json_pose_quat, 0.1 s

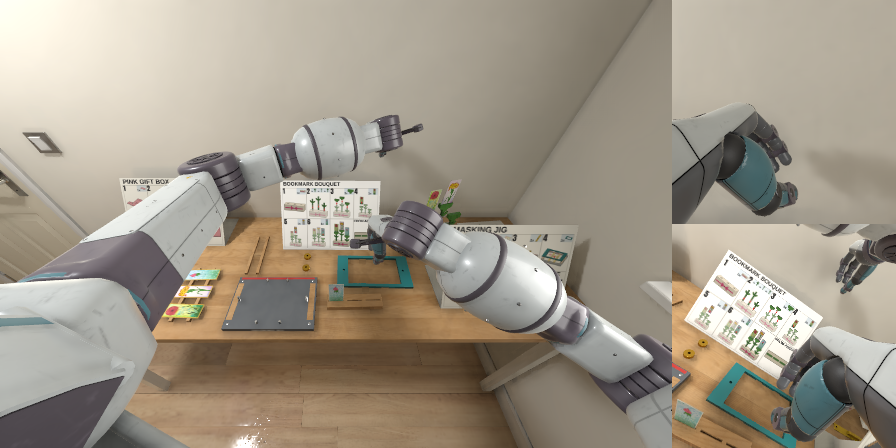R 552 59 266, 8 2 -100, 94 34 8, 26, tips 21 35 153, 30 81 155, 5 81 154. L 952 145 399, 55 -4 -84, -68 -60 -42, 26, tips 21 -35 153, 30 -81 154, 6 -81 154. Base. Head 19 42. Camera 113 27 752, 71 24 -66, 33 -95 0
{"right": {"position": [0.552, 0.059, 0.266], "rotation": [0.026, 0.576, 0.817, 0.033], "gripper": 0.026, "thumb": [0.021, 0.035, 0.153], "index": [0.030, 0.081, 0.155], "middle": [0.005, 0.081, 0.154]}, "left": {"position": [0.952, 0.145, 0.399], "rotation": [0.111, -0.856, 0.432, -0.263], "gripper": 0.026, "thumb": [0.021, -0.035, 0.153], "index": [0.030, -0.081, 0.154], "middle": [0.006, -0.081, 0.154]}, "base": [0.000, 0.000, 0.000], "head": [0.333, 0.727]}

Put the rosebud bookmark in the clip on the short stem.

{"right": {"position": [0.528, 0.089, 0.224], "rotation": [0.026, 0.575, 0.817, 0.033], "gripper": 0.027, "index": [0.030, 0.082, 0.154]}, "left": {"thumb": [0.021, -0.034, 0.153], "index": [0.030, -0.082, 0.154], "middle": [0.006, -0.082, 0.154]}}
